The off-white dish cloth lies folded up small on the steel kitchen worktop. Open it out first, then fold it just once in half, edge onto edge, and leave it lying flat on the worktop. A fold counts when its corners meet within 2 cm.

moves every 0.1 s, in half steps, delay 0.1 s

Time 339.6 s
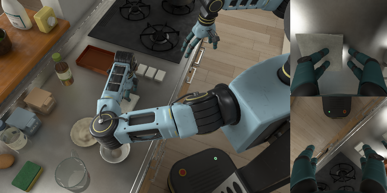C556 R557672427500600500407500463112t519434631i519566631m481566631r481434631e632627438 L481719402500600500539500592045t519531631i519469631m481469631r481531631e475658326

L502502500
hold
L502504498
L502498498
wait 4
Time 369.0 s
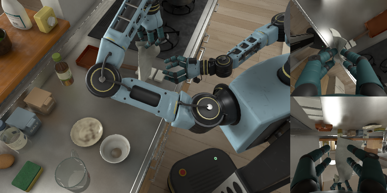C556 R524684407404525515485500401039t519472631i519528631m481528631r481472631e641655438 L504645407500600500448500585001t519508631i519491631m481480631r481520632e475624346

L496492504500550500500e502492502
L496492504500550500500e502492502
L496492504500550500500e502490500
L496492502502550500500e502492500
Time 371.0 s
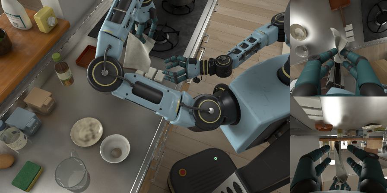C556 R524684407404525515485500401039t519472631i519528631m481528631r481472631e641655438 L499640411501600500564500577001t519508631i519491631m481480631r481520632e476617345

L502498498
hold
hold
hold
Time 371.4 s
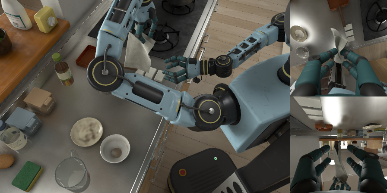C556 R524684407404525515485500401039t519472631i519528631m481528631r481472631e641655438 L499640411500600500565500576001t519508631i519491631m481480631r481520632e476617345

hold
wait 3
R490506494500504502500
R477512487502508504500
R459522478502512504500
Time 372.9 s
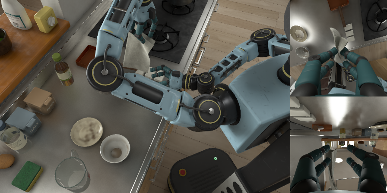C556 R506692402406520529471500404039t519472631i519528631m481528631r481472631e621667427 L499640411500600500565500576001t519508631i519491631m481480631r481520632e476617345

R469498511
R474498509
R478498507
hold
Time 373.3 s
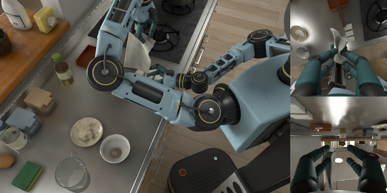C556 R501692404406520529471500404039t519472631i519528631m481528631r481472631e618666425 L499640411500600500565500576001t519508631i519491631m481480631r481520632e476617345

hold
R500498500
hold
hold
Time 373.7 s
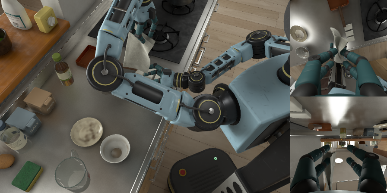C556 R500692404406520529471500404039t519472631i519528631m481528631r481472631e617666425 L499640411500600500565500576001t519508631i519491631m481480631r481520632e476617345

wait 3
Rm500496501r500504501
Rm500497501r500503501
Rm500497501r500503501
Rm500497501r500503501
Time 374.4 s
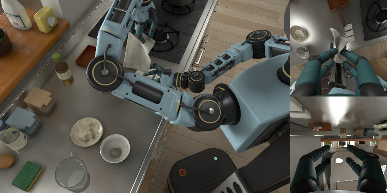C556 R500692404406520529471500404039t519472631i519528631m481525632r481475632e617666425 L499640411500600500565500576001t519508631i519491631m481480631r481520632e476617345

Rm500496501r500504501
Rm500495500r500505500
Rm500495500r500505500
Rm500494499r500506499
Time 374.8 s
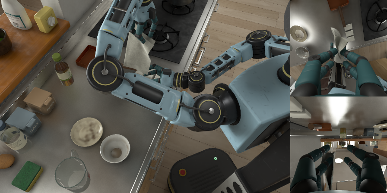C556 R500692405406520529471500404039t519472631i519528631m481521632r481479632e617666425 L499640411500600500565500576001t519508631i519491631m481480631r481520632e476617345

Rm500494499r500506499
Rm500494499r500506499
Rm500495499r500505499
Rm500495499r500505499
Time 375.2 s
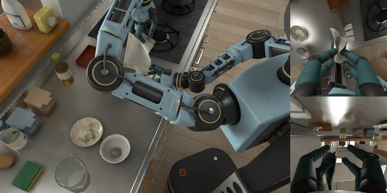C556 R500692405406520529471500404039t519472631i519528631m481514631r481486631e617666425 L499640411500600500565500576001t519508631i519491631m481480631r481520632e476617345

Rm500495499r500505499
Rm500495499r500505499
Rm500495499r500505499
hold
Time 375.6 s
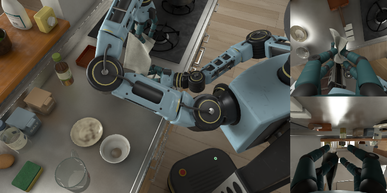C556 R500692405406520529471500404039t519472631i519528631m481509630r481491630e617666425 L499640411500600500565500576001t519508631i519491631m481480631r481520632e476617345

hold
Rm500498500
hold
hold
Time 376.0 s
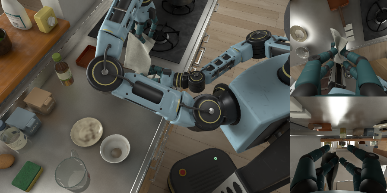C556 R500692405406520529471500404039t519472631i519528631m481508631r481492631e617666425 L499640411500600500565500576001t519508631i519491631m481480631r481520632e476617345

hold
hold
hold
hold
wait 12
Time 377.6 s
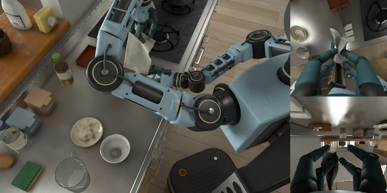C556 R500692405406520529471500404039t519472631i519528631m481508631r481492631e617666425 L499640411500600500565500576001t519508631i519491631m481480631r481520632e476617345

hold
hold
hold
hold
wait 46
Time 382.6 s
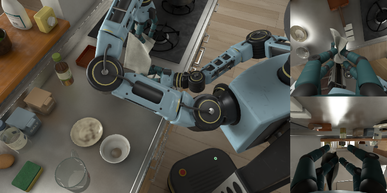C556 R500692405406520529471500404039t519472631i519528631m481508631r481492631e617666425 L499640411500600500565500576001t519508631i519491631m481480631r481520632e476617345

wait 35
R508488502498496496500 L496500494498494498500
R516478505498492492500 L487502487498486496500e497500486
R526460509499486486500 L473506479494476492500e493502474
R531446512497482482500 L463508472495468488500e492502466
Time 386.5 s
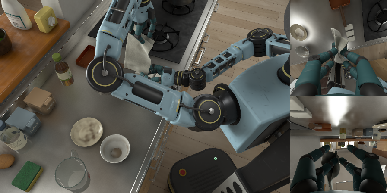C556 R501689405406524525474500403039t519472631i519528631m481508631r481492631e619663428 L497641409502600499561500579001t519508631i519491631m481480631r481520632e476617344

R535436512497478480500 L456510468493462486500
R537430512495476478500 L454510466493460486500
R536430510495474478500 L454512466491458484500
R532428510495474476500 L454512466491458484500
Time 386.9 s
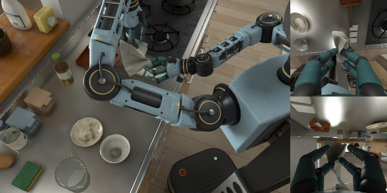C556 R506680407407534514485501401039t519472631i519528631m481508631r481492631e624648435 L490643405511599496543498590001t519508631i519491631m481480631r481520632e474619337

R526428507497474476500 L457516468491458484500
R522426507499476476500 L463520470493458484500
R516426503501476476500e505332478 L469524474495460482500
R510424500501476474500e496314452 L475528477497460480500
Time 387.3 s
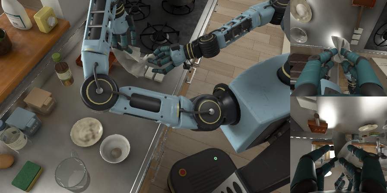C556 R510670408411546502499501400039t519472631i519528631m481508631r481492631e627627436 L484646400521598496522499598001t519508631i519491631m481480631r481520632e473622332

R504422502503476474500e488310425 L481532479499462478500
R500418506503478476500e495372444 L485536481501462476500
R496416504503478478500e499442472 L489538483501462476500
R496418500503476478500e498500500 L491538488501462476500
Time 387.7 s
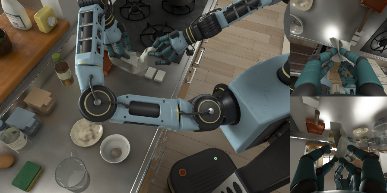C556 R510659409419558493510503401039t519472631i519528631m481508631r481492631e627605428 L481651397534594502501498600001t519508631i519491631m481480631r481520631e472627326

R498424494501474476500e490526510 L493540488501462476500
R500426492501472476500 L493540488501462476500
R500432492501474478500 L493538486501464478500
R500438492501476480500 L493532486501466480500
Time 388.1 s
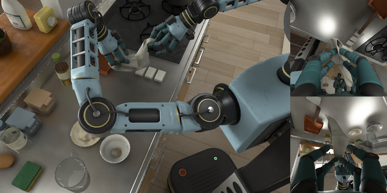C556 R509648408428568484523502403039t519472631i519528631m481508631r481492631e625608429 L479657396544589510481499598001t519508631i519491631m481480631r481520631e472631319

R502450494501482484500 L495526488501472484500
R502462496501486488500 L496520492501480488500
R502476498 L500512496500488492500
hold
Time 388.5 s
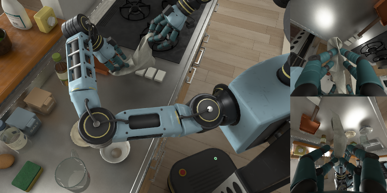C556 R509641408435573478532500405039t519472631i519528631m481508631r481492631e621609428 L478661395549585516469500595001t519508631i519491631m481480631r481520631e473633315

hold
R504498498
L502498498
hold
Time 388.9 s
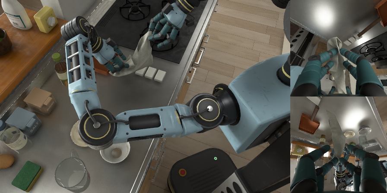C556 R509641407436573478532500405039t519472631i519528631m481508631r481492631e621609428 L478661395550585517468501595001t519508631i519491631m481480631r481520631e473633314

hold
hold
hold
hold
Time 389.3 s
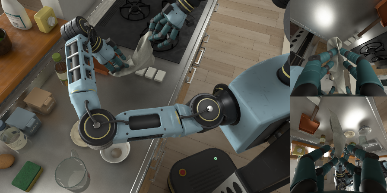C556 R509641407436573478532500405039t519472631i519528631m481508631r481492631e621609428 L478661395550585517468500595001t519508631i519491631m481480631r481520631e473633314

hold
hold
hold
hold
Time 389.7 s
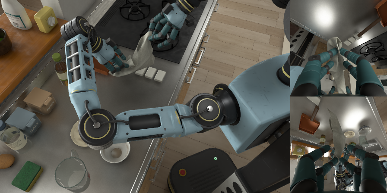C556 R509641408436573478532500405039t519472631i519528631m481508631r481492631e621609428 L478661395550585517468500595001t519508631i519491631m481480631r481520631e473633314

hold
Lt500512500i500489500
Lt500527499i500474499m500488500r500512499
Lt500527499i500473499m500487500r500513499
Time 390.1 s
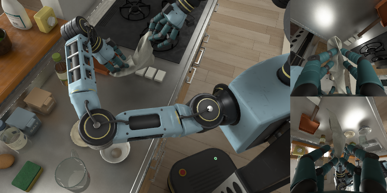C556 R509641408436573478532500405039t519472631i519528631m481508631r481492631e621609428 L478661395550585517468500595021t519520631i519482631m481478631r481522631e473633314

Lt500515500i500484500
Lt500503500m500494500r500506500
Li500500501
Li500501500
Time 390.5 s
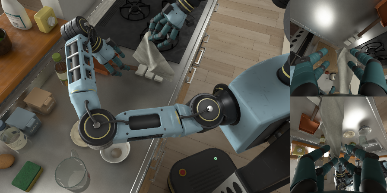C556 R509641408436573478532500405039t519472631i519528631m481508631r481492631e621609428 L478661395550585517468500595051t519534631i519466631m481468631r481532631e473633314

hold
hold
hold
L502496498
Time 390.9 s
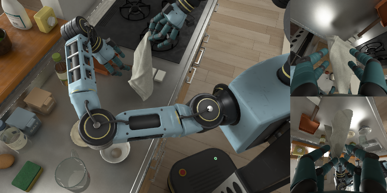C556 R509641408436573478532500405039t519472631i519528631m481508631r481492631e621609428 L478661395550585517468500595050t519534631i519467631m481467631r481533631e473633314

L494492496502500498500
L488494491504498494500
L483522489507496482500
L481556489511494473500
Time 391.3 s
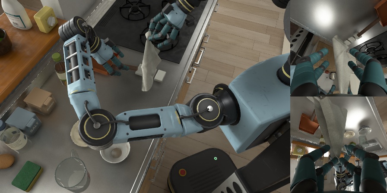C556 R509641408436573478532500405039t519472631i519528631m481508631r481492631e621609428 L477661394553583518467500594050t519534631i519467631m481467631r481533631e473633314

L481578489514492467500
L482582491514492467500
L486570491511494473500
L490554494509494480500
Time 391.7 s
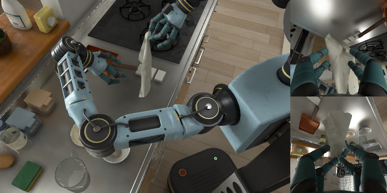C556 R509641407436573478532500405039t519472631i519528631m481508631r481492631e621609428 L474673393566571525464500593050t519534631i519467631m481467631r481533631e473636311

L494534496505496488500
hold
hold
hold
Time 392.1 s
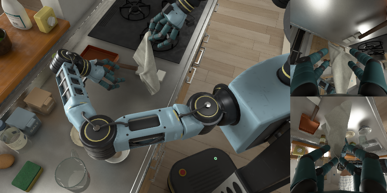C556 R509641408436573478532500405039t519472631i519528631m481508631r481492631e621609428 L473677393569567528463500593050t519534631i519467631m481467631r481533631e473637311

hold
L504498498
hold
hold
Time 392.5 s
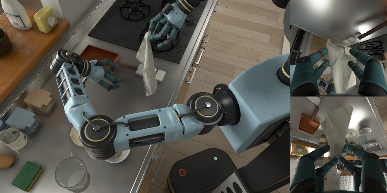C556 R509641408436573478532500405039t519472631i519528631m481508631r481492631e621609428 L473677393569567528462500593050t519534631i519467631m481467631r481533631e473637311

hold
hold
hold
hold
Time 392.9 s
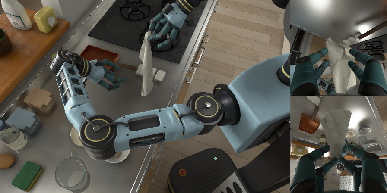C556 R509641408436573478532500405039t519472631i519528631m481508631r481492631e621609428 L473677393569567528462500593050t519534631i519467631m481467631r481533631e473637311

hold
hold
hold
hold
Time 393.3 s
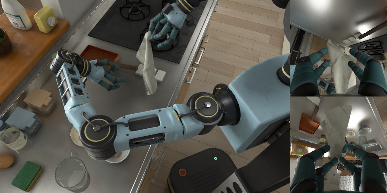C556 R509641408436573478532500405039t519472631i519528631m481508631r481492631e621609428 L473677393569567528462500593050t519534631i519467631m481467631r481533631e473637311

hold
hold
hold
hold
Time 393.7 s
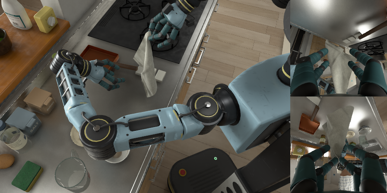C556 R509641408436573478532500405039t519472631i519528631m481508631r481492631e621609428 L473677393569567528462500593050t519534631i519467631m481467631r481533631e473637311

hold
hold
hold
hold
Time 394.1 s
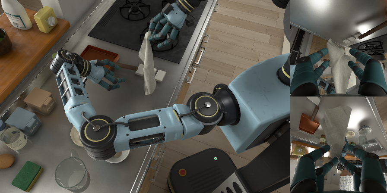C556 R509641408436573478532500405039t519472631i519528631m481508631r481492631e621609428 L473677393569567528462500593050t519534631i519467631m481467631r481533631e473637311

hold
hold
hold
hold
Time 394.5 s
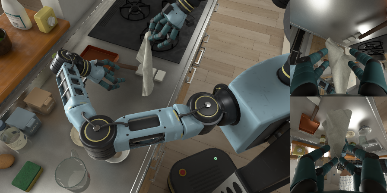C556 R509641408436573478532500405039t519472631i519528631m481508631r481492631e621609428 L473677393569567528462500593050t519534631i519467631m481467631r481533631e473637311

hold
hold
hold
hold
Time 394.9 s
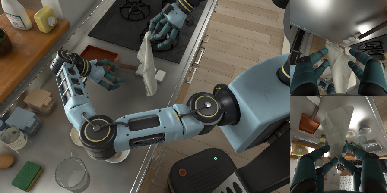C556 R509641408436573478532500405039t519472631i519528631m481508631r481492631e621609428 L473677393569567528462500593050t519534631i519467631m481467631r481533631e473637311

hold
hold
hold
hold
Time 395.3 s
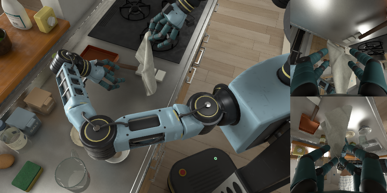C556 R509641408436573478532500405039t519472631i519528631m481508631r481492631e621609428 L473677393569567528462500593050t519534631i519467631m481467631r481533631e473637311

hold
hold
hold
hold
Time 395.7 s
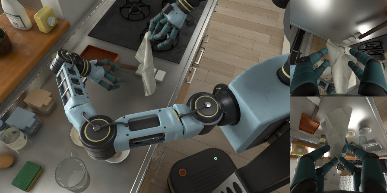C556 R509641408436573478532500405039t519472631i519528631m481508631r481492631e621609428 L473677393569567528462500593050t519534631i519467631m481467631r481533631e473637311

hold
hold
hold
hold
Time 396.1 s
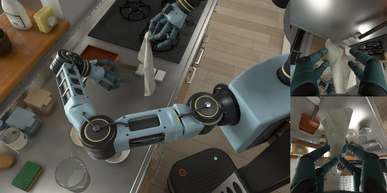C556 R509641408436573478532500405039t519472631i519528631m481508631r481492631e621609428 L473677393569567528462500593050t519534631i519467631m481467631r481533631e473637311

hold
hold
hold
hold
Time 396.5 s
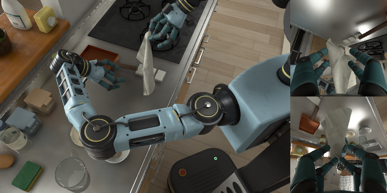C556 R509641408436573478532500405039t519472631i519528631m481508631r481492631e621609428 L473677393569567528462500593050t519534631i519467631m481467631r481533631e473637311

hold
hold
hold
hold
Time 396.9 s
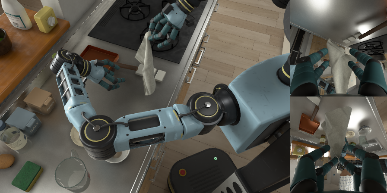C556 R509641408436573478532500405039t519472631i519528631m481508631r481492631e621609428 L473677393569567528462500593050t519534631i519467631m481467631r481533631e473637311

hold
hold
hold
hold
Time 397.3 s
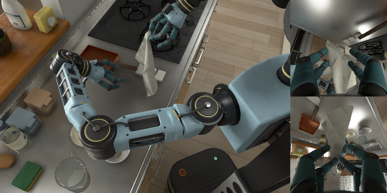C556 R509641408436573478532500405039t519472631i519528631m481508631r481492631e621609428 L473677393569567528462500593050t519534631i519467631m481467631r481533631e473637311

hold
hold
hold
hold
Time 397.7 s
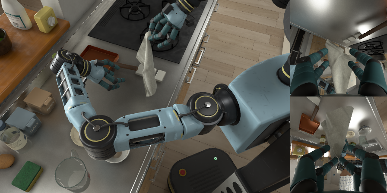C556 R509641408436573478532500405039t519472631i519528631m481508631r481492631e621609428 L473677393569567528462500593050t519534631i519467631m481467631r481533631e473637311

hold
hold
hold
hold
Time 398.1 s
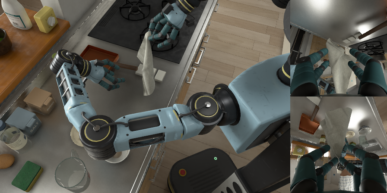C556 R509641408436573478532500405039t519472631i519528631m481508631r481492631e621609428 L473677393569567528462500593050t519534631i519467631m481467631r481533631e473637311

hold
hold
hold
hold
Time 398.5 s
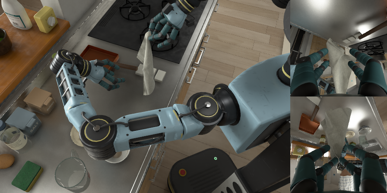C556 R509641408436573478532500405039t519472631i519528631m481508631r481492631e621609428 L473677393569567528462500593050t519534631i519467631m481467631r481533631e473637311

hold
hold
hold
hold
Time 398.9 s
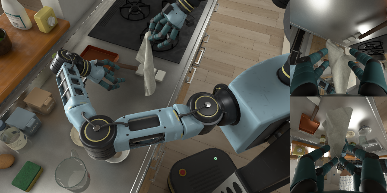C556 R509641408436573478532500405039t519472631i519528631m481508631r481492631e621609428 L473677393569567528462500593050t519534631i519467631m481467631r481533631e473637311

hold
hold
hold
hold
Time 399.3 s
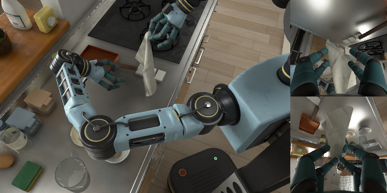C556 R509641408436573478532500405039t519472631i519528631m481508631r481492631e621609428 L473677393569567528462500593050t519534631i519467631m481467631r481533631e473637311

hold
hold
hold
hold
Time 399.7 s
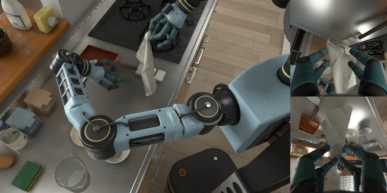C556 R509641408436573478532500405039t519472631i519528631m481508631r481492631e621609428 L473677393569567528462500593050t519534631i519467631m481467631r481533631e473637311

hold
hold
hold
hold
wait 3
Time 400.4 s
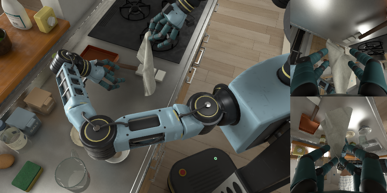C556 R509641408436573478532500405039t519472631i519528631m481508631r481492631e621609428 L473677393569567528462500593050t519534631i519467631m481467631r481533631e473637311

hold
hold
hold
hold
L500498508500508504500t500495500i500505500m500505500r500495500
